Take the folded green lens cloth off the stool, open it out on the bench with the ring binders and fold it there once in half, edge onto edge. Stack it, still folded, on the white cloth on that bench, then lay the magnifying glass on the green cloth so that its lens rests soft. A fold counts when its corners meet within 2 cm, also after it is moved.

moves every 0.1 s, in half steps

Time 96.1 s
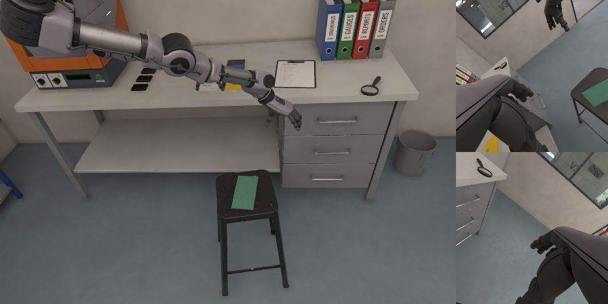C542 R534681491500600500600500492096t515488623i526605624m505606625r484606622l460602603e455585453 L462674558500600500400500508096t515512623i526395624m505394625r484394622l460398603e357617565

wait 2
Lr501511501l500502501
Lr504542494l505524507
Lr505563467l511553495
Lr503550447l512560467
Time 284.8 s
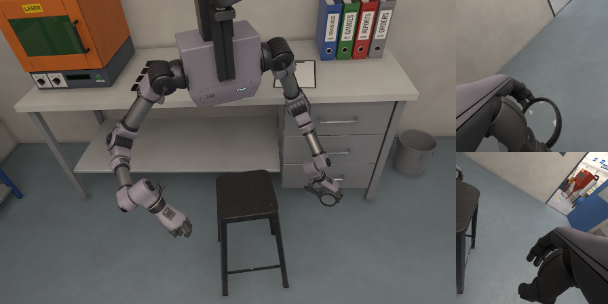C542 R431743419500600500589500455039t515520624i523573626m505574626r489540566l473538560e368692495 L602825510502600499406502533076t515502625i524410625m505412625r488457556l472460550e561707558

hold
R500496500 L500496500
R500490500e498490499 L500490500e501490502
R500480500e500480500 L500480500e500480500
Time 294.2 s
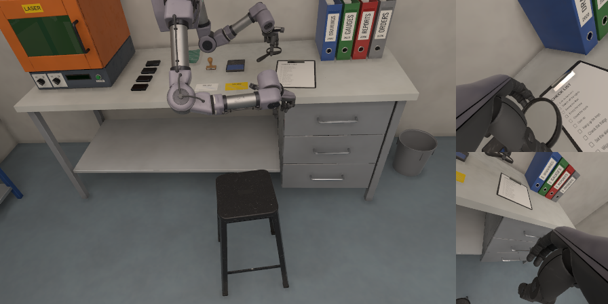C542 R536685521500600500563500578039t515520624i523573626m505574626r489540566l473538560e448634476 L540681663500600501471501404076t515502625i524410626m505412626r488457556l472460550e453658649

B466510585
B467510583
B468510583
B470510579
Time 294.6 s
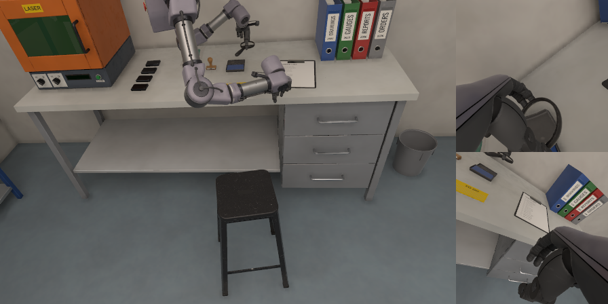C542 R536685550500600500542500591039t515520624i523573626m505574626r489540566l473538560e462634485 L504681689500600501496501400076t515502625i524410626m505412626r488457556l472460550e424658654

B470509578
B470509576
B472509571
B474509568
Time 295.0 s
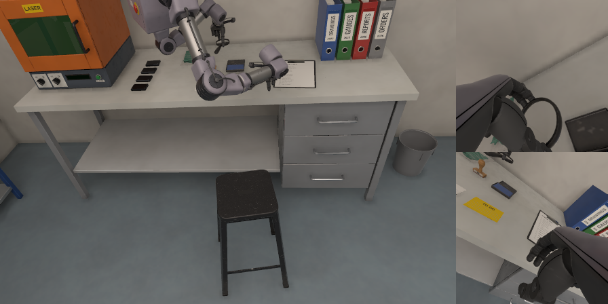C542 R530685575500600500521500598039t515520624i523573626m505574626r489540566l473538560e472634495 L468682704500600501518501402076t515502625i524410626m505412626r488457556l472460550e398658652

B475508564
B476507560
B477507558
B480507552
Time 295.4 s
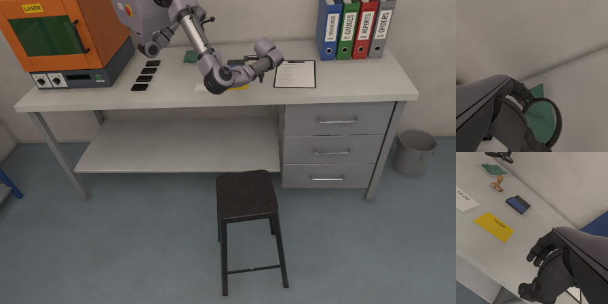C542 R521685594500600500503500600039t515520624i523573626m505574626r489540566l473538560e479634505 L437682709499600501535501406076t515502625i524410626m505412626r488457556l472460550e377658646

B482507549
B483506545
B484505540
Lt501466499i500518500m499517498 B487505534
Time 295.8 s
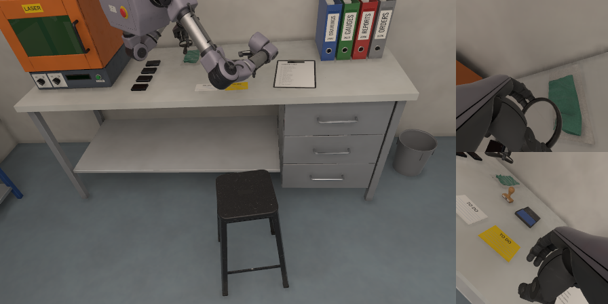C542 R512685607500600500490500599039t515520624i523573626m505574626r489540566l473538560e482634513 L414681710499600501548502412076t515502625i524410626m505412626r488457556l472460550e363658639

Li500518500m499517498 B489504530
Li500518500m499517498 B491503524
Li500518499m499518497 B492503519
B494502515
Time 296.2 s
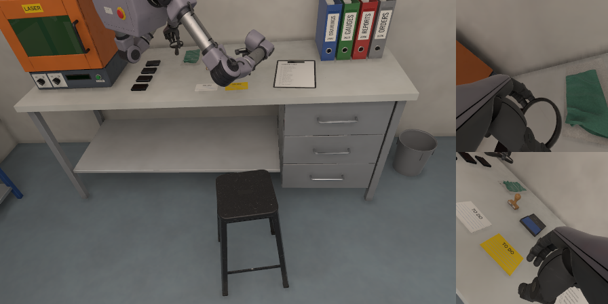C542 R507685614500600500482500598039t515520624i523573626m505574626r489540566l473538560e484634518 L401682709499600501554502416076t514502625i524410626m505412626r488457556l472460550e355658635

B497501510
B499501504
hold
hold
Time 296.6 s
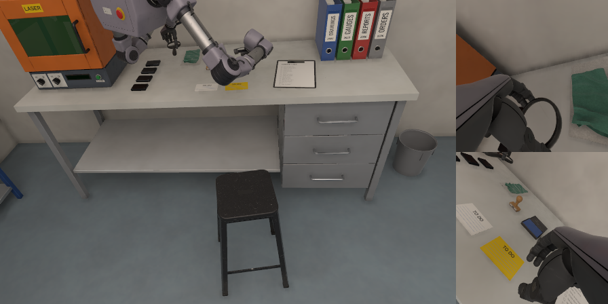C542 R505685616500600500480500598039t515520624i523573626m505574626r489540566l473538560e484634519 L398681709499600501556502417076t514502625i524410626m505412626r488457556l472460550e353658634

hold
hold
hold
L509502519500498500500
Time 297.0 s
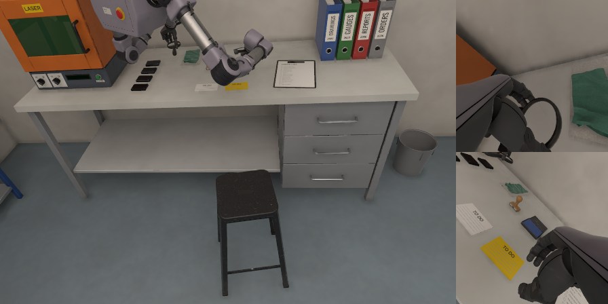C542 R505685616500600500481500598039t515520624i523573626m505574626r489540566l473538560e484634519 L398681709499600501555502417076t514502625i524410626m505412626r488457556l472460550e353658634

L520506541500496500500
L533506563500494500500
L540510575500492500500
L544510584501492498500
